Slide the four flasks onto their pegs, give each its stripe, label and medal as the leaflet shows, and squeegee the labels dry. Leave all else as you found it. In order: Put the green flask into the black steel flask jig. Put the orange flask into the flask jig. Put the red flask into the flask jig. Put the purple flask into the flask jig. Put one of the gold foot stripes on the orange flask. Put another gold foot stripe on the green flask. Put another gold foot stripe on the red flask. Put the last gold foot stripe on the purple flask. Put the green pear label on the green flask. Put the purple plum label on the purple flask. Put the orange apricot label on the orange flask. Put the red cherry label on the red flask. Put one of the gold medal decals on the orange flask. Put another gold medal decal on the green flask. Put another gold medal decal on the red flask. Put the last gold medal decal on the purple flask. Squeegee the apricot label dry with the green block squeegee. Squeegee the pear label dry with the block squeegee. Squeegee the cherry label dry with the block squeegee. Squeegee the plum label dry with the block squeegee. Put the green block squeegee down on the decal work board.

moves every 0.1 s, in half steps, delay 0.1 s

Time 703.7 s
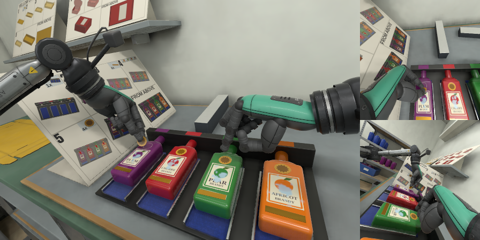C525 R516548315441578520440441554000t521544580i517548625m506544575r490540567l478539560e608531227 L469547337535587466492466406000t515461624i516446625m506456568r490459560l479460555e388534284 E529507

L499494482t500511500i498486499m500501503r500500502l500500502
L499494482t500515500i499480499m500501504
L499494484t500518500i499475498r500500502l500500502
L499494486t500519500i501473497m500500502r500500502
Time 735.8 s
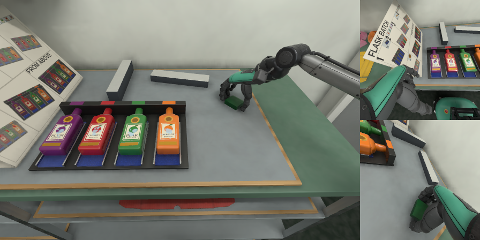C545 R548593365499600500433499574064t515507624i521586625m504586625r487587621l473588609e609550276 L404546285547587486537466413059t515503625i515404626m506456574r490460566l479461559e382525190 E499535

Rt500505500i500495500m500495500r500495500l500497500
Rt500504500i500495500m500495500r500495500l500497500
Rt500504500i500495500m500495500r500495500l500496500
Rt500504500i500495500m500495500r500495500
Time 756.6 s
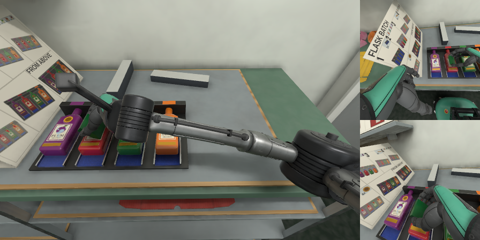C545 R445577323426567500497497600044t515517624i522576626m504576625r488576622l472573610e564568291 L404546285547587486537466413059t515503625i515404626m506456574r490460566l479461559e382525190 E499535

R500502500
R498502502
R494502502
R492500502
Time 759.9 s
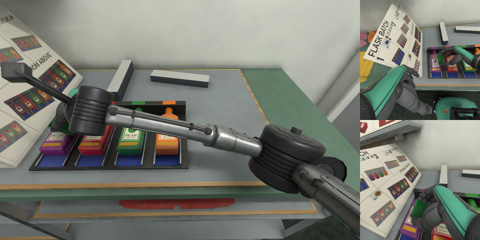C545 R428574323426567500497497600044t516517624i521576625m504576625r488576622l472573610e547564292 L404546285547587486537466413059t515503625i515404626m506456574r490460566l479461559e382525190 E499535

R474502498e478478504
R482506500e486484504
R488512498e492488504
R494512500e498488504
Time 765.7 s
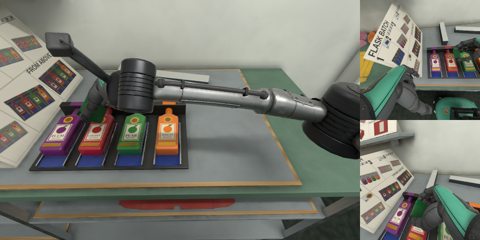C545 R450566326428570499495496600044t515517624i521576625m504576626r487576622l472573610e570547297 L404546285547587486537466413059t515503625i515404626m506456574r490460566l479461559e382525190 E499535

R582494509e578494477
R580498507500496498500e576494473
R580498507500496496500e575492467
R580498509502494494500e569486465
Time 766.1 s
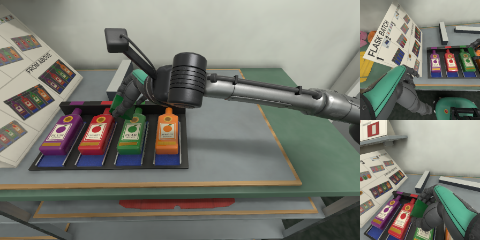C545 R468565328430571499494495600044t515517624i521576625m504576626r487576622l472573610e588546292 L404546285547587486537466413059t515503625i515404626m506456574r490460566l479461559e382525190 E499535

R578498511504492490500
R576500517504490486500
R576498523504488484500
R574500527506486482500
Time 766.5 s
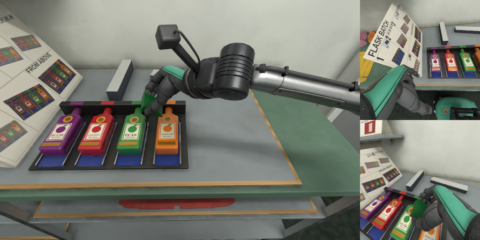C545 R486565330435576497488493599044t515517624i521576625m504576626r487576622l472573610e602543284 L404546285547587486537466413059t515503625i515404626m506456574r490460566l479461559e382525190 E499535

R571500529506484482500
R574502527506484482500e535480469
R574502525506486482500e531480469
R576500527508486482500
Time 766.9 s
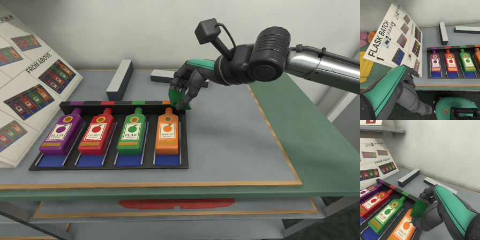C545 R502566336446584494476492597044t515517624i521576625m504576626r487576622l472573610e610539277 L404546285547587486537466413059t515503625i515404626m506456574r490460566l479461559e382525190 E499535

R576500527508484482500
R574504527506484480500
R571506529506486480500
R567512535506486480500
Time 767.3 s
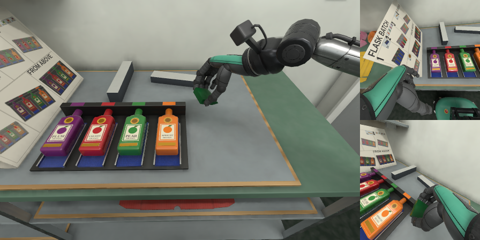C544 R519567342459591493464491593044t515517624i521576625m504576626r487576622l472573610e615538271 L404547285547587486537466413059t515503625i515404626m506456574r490460566l479461559e382525190 E499535

R563516541508484480500
R557520547508484480500
R553524551506486480500
R549526553506486480500
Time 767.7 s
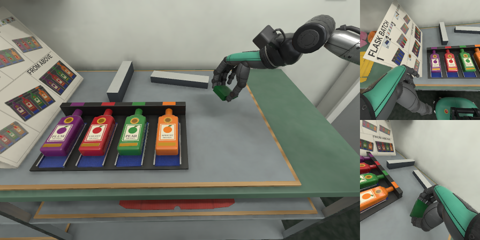C544 R534571350473596494452492588044t515517624i521576625m504576626r487576622l472573610e616538271 L404547285547587486537466413059t515503625i515404626m506456574r490460566l479461559e382525190 E499535

R547528551508484480500e486498518
R547526551508484482500
R549522549508486482500
R543528543508488484500
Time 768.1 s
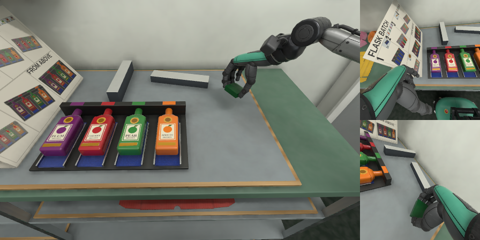C545 R545576362487599497442495581044t515517624i521576625m504576626r487576622l472573610e612538275 L404547285547587486537466413059t515503625i515404626m506456574r490460566l479461559e382525190 E499535

R535534535506490486500
R524540520504494492500
R512542508502498496500
R504538502
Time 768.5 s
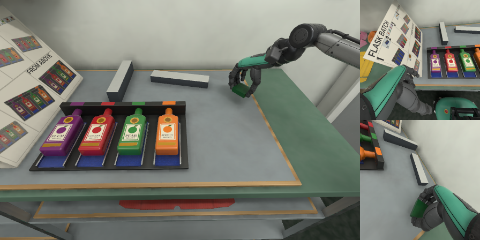C545 R553584369497600500435498576044t515517624i521576625m504576626r487576622l472573610e609541277 L404547285547587486537466413059t515503625i515404626m506456574r490460566l479461559e382525190 E499535

R498528502
R498518500
hold
hold
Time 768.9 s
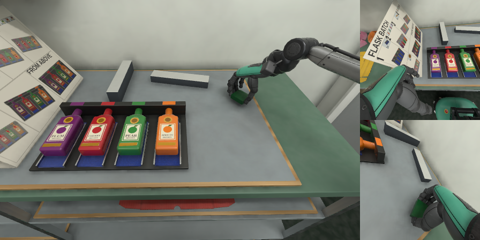C545 R553591370498600500435499576044t515517624i521576625m504576626r487576622l472573610e609543277 L404547285547587486537466413059t515503625i515404626m506456574r490460566l479461559e382525190 E499535

hold
hold
R502502498
R502506498502500500500
R500510498
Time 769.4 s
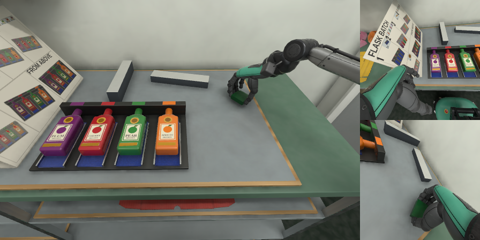C545 R554591369498600500435498576044t515517624i521576625m504576626r487576622l472573610e609543277 L404547285547587486537466413059t515503625i515404626m506456574r490460566l479461559e382525190 E499535

R500510500m501491497
R500506500
R500504500
R500504500
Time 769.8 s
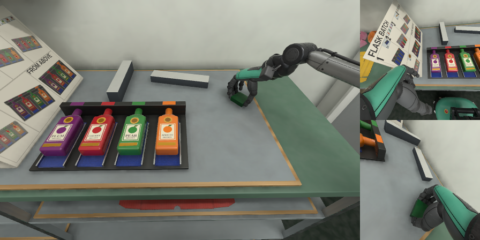C545 R554593369498600501435498576044t515517624i521576625m505576625r487576621l472573610e609544277 L404547285547587486537466413059t515503625i515404626m506456574r490460566l479461559e382525190 E499535

hold
R498502500
R498504500
hold
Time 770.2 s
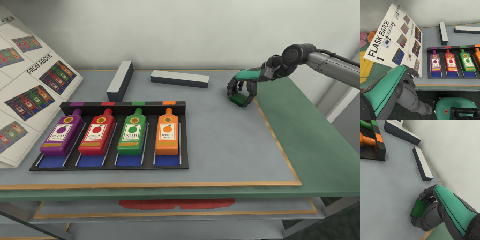C545 R554593370498600501435498576044t515517624i521576625m505576625r487576622l472573610e609544277 L404547285547587486537466413059t515503625i515404626m506456574r490460566l479461559e382525190 E499535

R500498500
hold
R500500500
hold
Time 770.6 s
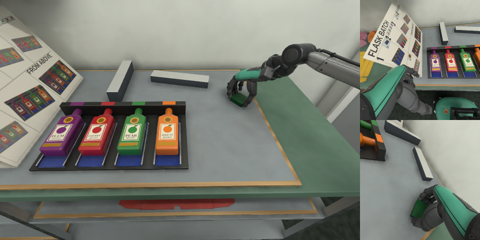C545 R554593369498600501435498576044t515517624i521576625m505576625r487576622l472573610e609544277 L404547285547587486537466413059t515503625i515404626m506456574r490460566l479461559e382525190 E499535

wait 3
Rt502530492m500492498
R500502500
hold
hold
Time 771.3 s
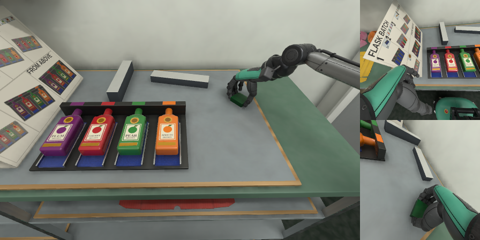C545 R554593370498600501435498576044t515517624i521576625m505576625r487576622l472573610e609544277 L404547285547587486537466413059t515503625i515404626m506456574r490460566l479461559e382525190 E499535

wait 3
Rt501516497i500492498m500496499r500498500
Rt499500500i500499500m500499500r500499500
Rt500499500i500501500m500501500r500501500l500501500
Rt500499500i500502500m500502500r500502500l500502500
Rt500499500i500502500m500502500r500503500l500503500
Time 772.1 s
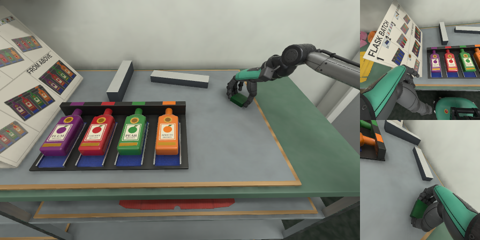C545 R554594370498600501435498576047t515515624i521577625m504577626r487576622l472573610e609544277 L404547285547587486537466413059t515503625i515404626m506456574r490460566l479461559e382525190 E499535

R500500498t500498500i500503500m500503500r500503500l500504500
Rt500492500i500508500m500508500r500508500l500513500
Rt501485499i500513500m500513499r500512500l500516499
Rt501479499i500516500m500516500r500516500l500517497
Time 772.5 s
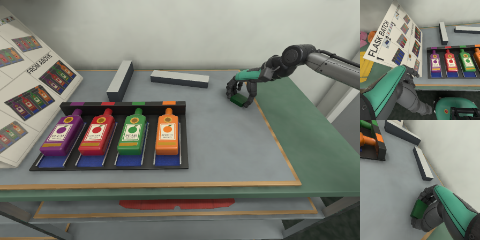C545 R553594369498600501435498576053t515513624i521581625m504581626r487581622l472579610e609544277 L404547285547587486537466413059t515503625i515404626m506456574r490460566l479461559e382525190 E499535

Rt501483499l500511496
Rt500494500
Rt500502501
Rr500501500
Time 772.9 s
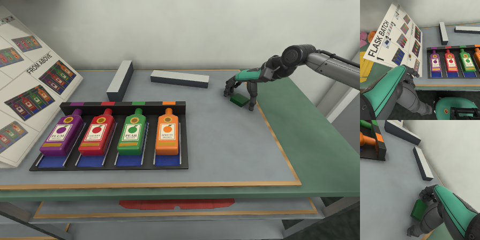C545 R554594369498600501435498576089t516492624i521597625m504596626r487596622l473595607e609544277 L404547285547587486537466413059t515503625i515404626m506456574r490460566l479461559e382525190 E499535

hold
hold
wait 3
R500492500
R500482500
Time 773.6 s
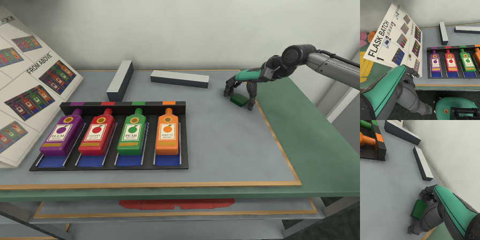C545 R554594369498600501435498576086t516496625i521597625m504597626r487597622l473595607e609544277 L404547285547587486537466413059t515503625i515404626m506456574r490460566l479461559e382525190 E499535

R500470500
R500460498
R502450496
R504442492
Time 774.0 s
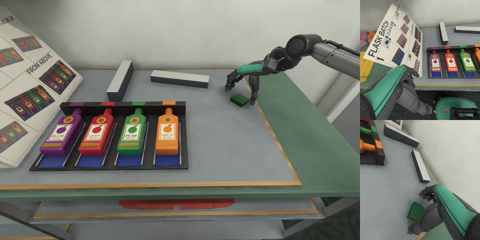C545 R554587369498600501435498576086t516496625i521597625m504597626r487597622l473595607e610543277 L404547285547587486537466413059t515503625i515404626m506456574r490460566l479461559e382525190 E499535

R504440480
R505446464
R507454450
R511462442
